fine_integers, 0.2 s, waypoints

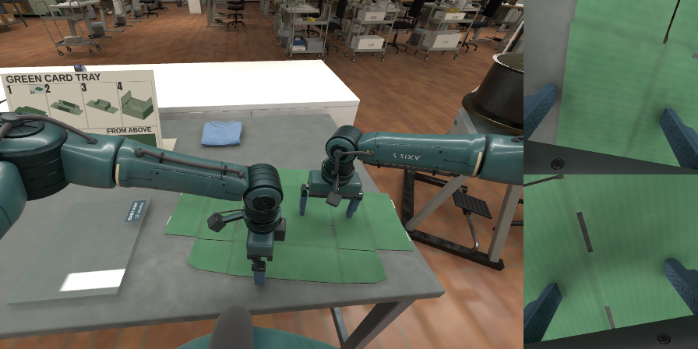R 486 -212 15, 1 0 -100, 17 98 0, 110. L 385 -36 14, 3 0 -100, 98 -17 3, 110. Base. Head -6 41. Camera 111 -8 486, 75 -7 -66, -10 -100 0
48597,-21184,1485,2727,31223,0,10995,38506,-3562,1382,23917,20040,299,11000,0,0,0,-992,7206

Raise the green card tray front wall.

48489,-21275,690,2713,31297,-19,11000,39258,-3735,1240,23818,20010,418,11000,-4,11,0,-996,7213
